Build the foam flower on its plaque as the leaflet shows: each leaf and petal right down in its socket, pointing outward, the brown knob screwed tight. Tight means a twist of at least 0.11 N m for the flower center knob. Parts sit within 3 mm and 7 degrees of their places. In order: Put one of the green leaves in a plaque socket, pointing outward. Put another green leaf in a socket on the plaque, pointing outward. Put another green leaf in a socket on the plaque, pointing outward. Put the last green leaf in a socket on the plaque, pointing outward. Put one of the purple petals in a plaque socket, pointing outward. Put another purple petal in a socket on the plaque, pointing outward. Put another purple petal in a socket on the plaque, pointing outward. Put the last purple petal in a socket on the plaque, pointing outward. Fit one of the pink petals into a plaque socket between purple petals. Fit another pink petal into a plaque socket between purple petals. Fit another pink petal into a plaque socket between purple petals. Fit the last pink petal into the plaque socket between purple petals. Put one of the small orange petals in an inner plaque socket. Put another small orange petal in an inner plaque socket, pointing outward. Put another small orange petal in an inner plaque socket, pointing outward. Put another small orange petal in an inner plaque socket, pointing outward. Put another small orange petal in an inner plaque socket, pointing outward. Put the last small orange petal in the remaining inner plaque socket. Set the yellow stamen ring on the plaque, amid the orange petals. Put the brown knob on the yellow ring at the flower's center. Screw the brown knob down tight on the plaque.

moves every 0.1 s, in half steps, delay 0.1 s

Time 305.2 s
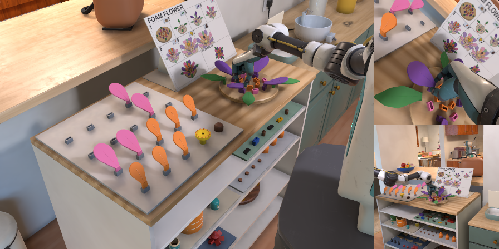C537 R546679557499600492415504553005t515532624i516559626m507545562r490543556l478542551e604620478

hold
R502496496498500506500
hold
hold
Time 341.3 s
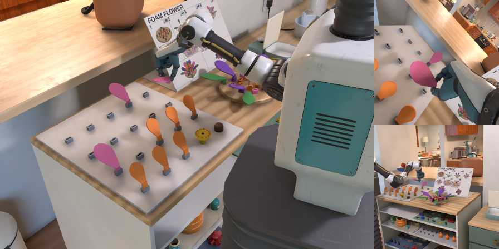C537 R479659533498600497405499531004t514533624i516560625m506545563r490543556l478542551e565636484

hold
hold
B499499500
B495495500
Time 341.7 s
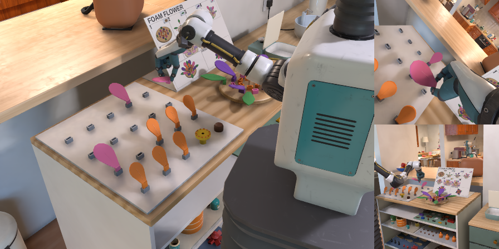C537 R479659533498600497405499531005t515533624i516559625m506545563r490543556l478542551e565636484

R502496498 B490490500
B486486500
B481481500
B476477500
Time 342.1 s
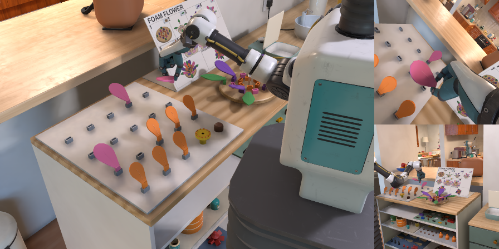C537 R483659535498600497405499531005t515533624i516559625m506545563r490543556l478542551e570636486

B473474500
B471471500
B469469500
B468469500
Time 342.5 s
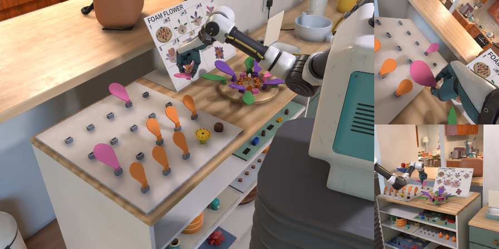C537 R498659541498600497405499531005t515533624i516559625m506545563r490543556l478542551e585636491

B468469499
B470470499
B471472500
B474475500
